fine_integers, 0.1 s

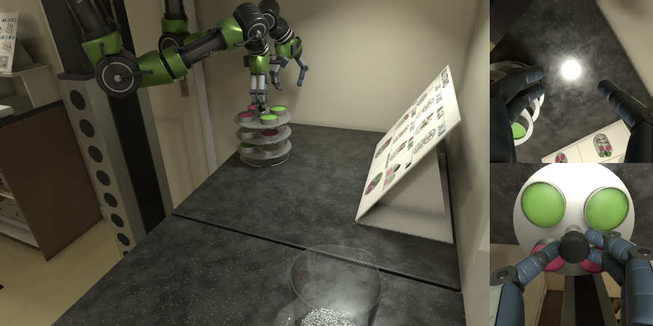R 389 108 1046, 0 0 -100, 15 -99 0, 25, tips 0 -20 145, 12 23 146, -12 22 146. L 410 300 1045, 0 0 -100, 71 70 0, 60, tips 0 39 145, 12 -38 146, -12 -38 147. Base. Camera 771 -762 1353, -41 78 -48, 90 43 -7
38935,10774,104636,-31316,-2409,-73,2545,0,-1996,14451,1152,2283,14604,-1151,2236,14616,41027,29998,104516,12113,28976,9,6032,0,3936,14521,1152,-3798,14642,-1151,-3814,14667,0,0,0

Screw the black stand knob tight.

38847,10716,104478,-31416,605,-56,1050,0,-897,14081,1152,1631,14440,-1151,1205,14334,41032,29987,104526,12113,28976,23,6096,0,3879,14523,1152,-3833,14645,-1152,-3888,14668,13,5,1
